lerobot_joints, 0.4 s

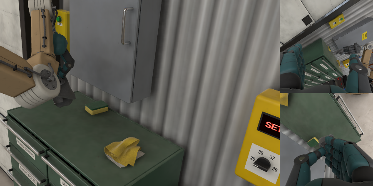R joints 31 38 97 32 -110 -81, 586 -421 231, 27 -12 -96, 0 99 -13, 0, tips 0 -16 178, 43 5 182, 14 6 182, -14 6 182, -43 5 182. L joints 32 17 34 114 -74 36, 647 133 100, 42 -91 -3, -44 -23 87, 156, tips 0 97 180, 43 -93 184, 14 -93 184, -14 -93 184, -43 -93 184. Torso joints 739. Camera -474 -667 634, 91 -8 -40, -4 -99 9
{"right_j1.pos": 31.1, "right_j2.pos": 38.3, "right_j3.pos": 96.6, "right_j4.pos": 31.9, "right_j5.pos": -110.4, "right_j6.pos": -81.1, "right_grip.pos": 0, "right_thumb_x.pos": 0.0, "right_thumb_y.pos": -16.3, "right_thumb_z.pos": 178.1, "right_index_x.pos": 42.7, "right_index_y.pos": 5.5, "right_index_z.pos": 182.2, "right_middle_x.pos": 14.2, "right_middle_y.pos": 5.5, "right_middle_z.pos": 182.2, "right_ring_x.pos": -14.2, "right_ring_y.pos": 5.5, "right_ring_z.pos": 182.2, "right_little_x.pos": -42.7, "right_little_y.pos": 5.5, "right_little_z.pos": 182.2, "left_j1.pos": 31.7, "left_j2.pos": 17.2, "left_j3.pos": 33.8, "left_j4.pos": 114.4, "left_j5.pos": -73.6, "left_j6.pos": 35.8, "left_grip.pos": 100, "left_thumb_x.pos": 0.0, "left_thumb_y.pos": 96.5, "left_thumb_z.pos": 180.3, "left_index_x.pos": 42.7, "left_index_y.pos": -93.0, "left_index_z.pos": 183.6, "left_middle_x.pos": 14.2, "left_middle_y.pos": -93.0, "left_middle_z.pos": 183.6, "left_ring_x.pos": -14.2, "left_ring_y.pos": -93.0, "left_ring_z.pos": 183.6, "left_little_x.pos": -42.7, "left_little_y.pos": -93.0, "left_little_z.pos": 183.6, "t1.pos": 739.4}

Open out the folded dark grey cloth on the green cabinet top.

{"right_j1.pos": 30.3, "right_j2.pos": 39.5, "right_j3.pos": 97.1, "right_j4.pos": 34.1, "right_j5.pos": -109.6, "right_j6.pos": -95.7, "right_grip.pos": 0, "right_thumb_x.pos": 0.0, "right_thumb_y.pos": -6.3, "right_thumb_z.pos": 174.0, "right_index_x.pos": 42.7, "right_index_y.pos": 1.0, "right_index_z.pos": 180.3, "right_middle_x.pos": 14.2, "right_middle_y.pos": 1.0, "right_middle_z.pos": 180.3, "right_ring_x.pos": -14.2, "right_ring_y.pos": 1.1, "right_ring_z.pos": 180.3, "right_little_x.pos": -42.7, "right_little_y.pos": 1.0, "right_little_z.pos": 180.3, "left_j1.pos": 31.7, "left_j2.pos": 17.2, "left_j3.pos": 33.8, "left_j4.pos": 114.4, "left_j5.pos": -73.6, "left_j6.pos": 35.8, "left_grip.pos": 100, "left_thumb_x.pos": 0.0, "left_thumb_y.pos": 96.3, "left_thumb_z.pos": 180.4, "left_index_x.pos": 42.7, "left_index_y.pos": -92.0, "left_index_z.pos": 183.5, "left_middle_x.pos": 14.2, "left_middle_y.pos": -92.0, "left_middle_z.pos": 183.5, "left_ring_x.pos": -14.2, "left_ring_y.pos": -92.0, "left_ring_z.pos": 183.5, "left_little_x.pos": -42.7, "left_little_y.pos": -92.0, "left_little_z.pos": 183.5, "t1.pos": 739.4}
